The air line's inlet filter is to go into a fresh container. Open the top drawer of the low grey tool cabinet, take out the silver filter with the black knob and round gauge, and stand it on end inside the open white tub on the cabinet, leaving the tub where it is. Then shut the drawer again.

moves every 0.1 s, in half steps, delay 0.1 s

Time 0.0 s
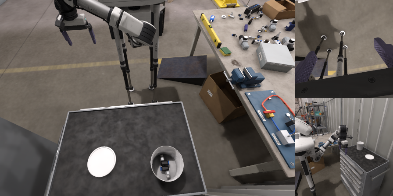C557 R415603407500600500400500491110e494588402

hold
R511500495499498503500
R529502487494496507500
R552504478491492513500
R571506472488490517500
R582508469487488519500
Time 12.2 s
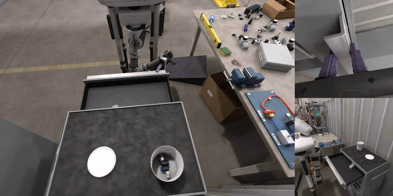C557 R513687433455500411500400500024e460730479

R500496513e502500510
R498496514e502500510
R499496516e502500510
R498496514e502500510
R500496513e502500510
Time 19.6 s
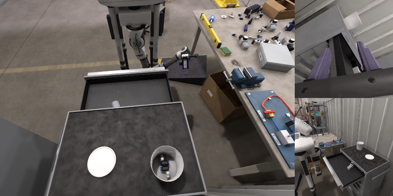C557 R565676427485496401475403508050e499729475

R517500508510496493500e518494520
R516502510511496495500e515494522
R514504511509496496500e514494525
R511508510510496498500e511496524
R511510510510498498500e508496523
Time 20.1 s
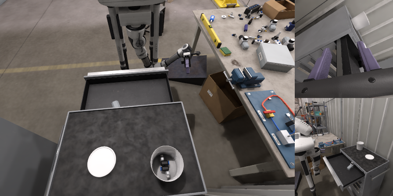C557 R569677429488505401470405498050e503728481

R510508511510498498500e508494523
R510510511508498498500e504496522
R507510510508496498500e503498521
R506510508506498499500e501498517
R506508508506498499500e500496515
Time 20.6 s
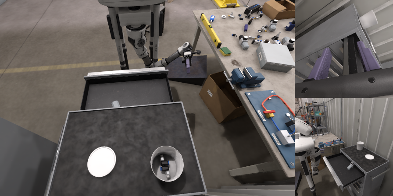C557 R571679432491514401469405490050e505727486

R503508507504498500500e500496513
R503506505504498500500
R502504504
hold
R501502502
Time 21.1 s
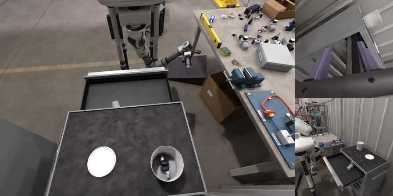C557 R572681433492517402469406486050e505726489

hold
hold
R496490491507502497525
R491476480513506494500
R482462466520510491500
R473456455525514488500
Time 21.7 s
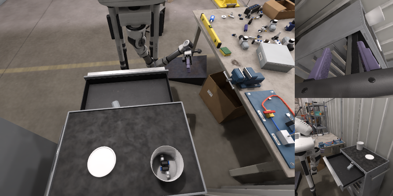C557 R571678431490523403466408481057e508725491

R463452453529514487500
R458454453528514485500e574458508
R456456452528514485500
R453460451526514486500
R448462454526514486500e579436510
